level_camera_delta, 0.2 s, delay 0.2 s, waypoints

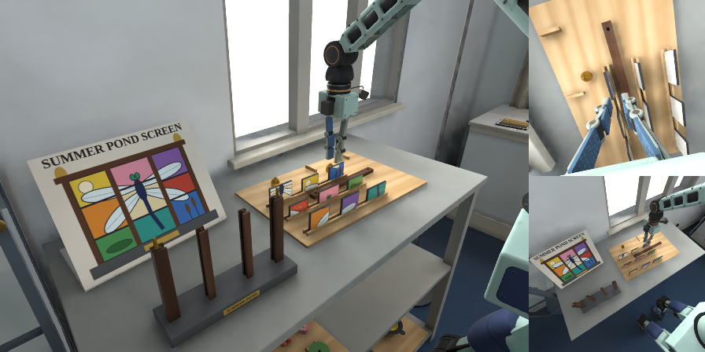R 195 395 903, 1 100 0, 59 -1 -81, 22. Base. Camera 504, -1 46 89, 100 3 0

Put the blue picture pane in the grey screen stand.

R513533523500501500500 B500500500
